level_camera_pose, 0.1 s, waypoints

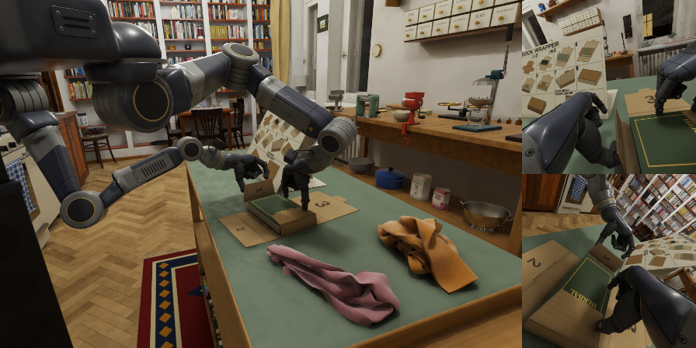R 77 315 726, -6 99 11, -50 -13 86, 43, tips 11 4 125, 15 81 127, 6 43 73, -10 40 65, -21 39 58. L -16 311 835, 53 84 -12, -65 32 -69, 38, tips 15 -10 113, 15 -82 115, 7 -44 74, -10 -40 66, -21 -39 59. Base. Camera 368, -1 32 95, 100 4 0
R519579431494599511450487586043t500500500i500500500m500500500r500500500l500500500 L496578459553584488435532431038t500500500i500500500m500500500r500500500l500500500 B500500500

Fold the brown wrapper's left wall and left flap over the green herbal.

R519579432485595526453470583059t506492499i500517499m500500501r500500501l500500501 L498576454553584488435531430037t501500501i500501500r500500501
